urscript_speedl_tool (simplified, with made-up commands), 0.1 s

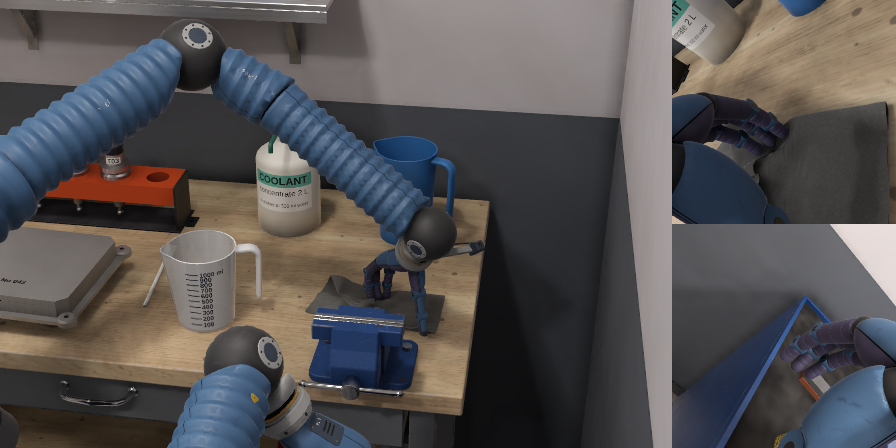R -9 927 1001, 0 100 0, 98 0 -18, 116, tips 15 -27 139, 23 111 142, 6 111 142, -11 111 137. L 107 1079 1675, -1 100 1, 47 2 -88, 116, tips 15 27 139, 23 -110 143, 6 -113 142, -11 -112 138. Camera 1993, -1 47 88, 100 1 0

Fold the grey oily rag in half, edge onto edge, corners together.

right: speedl(in_tool([0.000, 0.000, 0.000, 0.00, 0.00, 0.00]), a=5)
right: rq_move(0)
right: set_thumb([0.000, 0.000, 0.000])
right: set_index([0.000, 0.000, 0.000])
right: set_middle([0.000, 0.000, 0.000])
right: set_ring([0.000, 0.000, 0.000])
left: speedl(in_tool([0.005, 0.020, -0.001, 0.00, 0.00, 0.00]), a=5)
left: rq_move(0)
left: set_thumb([0.000, 0.000, 0.000])
left: set_index([0.000, 0.000, 0.000])
left: set_middle([0.001, 0.013, 0.001])
left: set_ring([0.000, 0.000, 0.000])
